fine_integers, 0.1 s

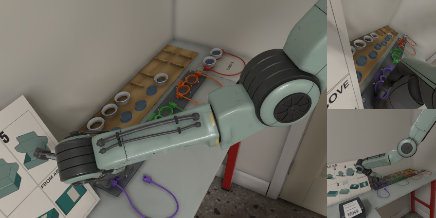R 560 224 781, 11 1 -99, 6 -100 0, 0, tips 20 44 149, 22 70 151, 8 54 76, -14 52 67. Base. Camera 218 587 1428, 36 -66 -66, -88 -47 0
56004,22405,78061,-31327,-986,-1758,0,1996,4400,14871,2199,7002,15058,825,5412,7581,-1375,5216,6735,0,0,0

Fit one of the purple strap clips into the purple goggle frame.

56003,22411,77950,-31339,-988,-1715,10,2131,5371,14582,2292,6010,14737,823,5413,7569,-1374,5225,6738,-5,0,1
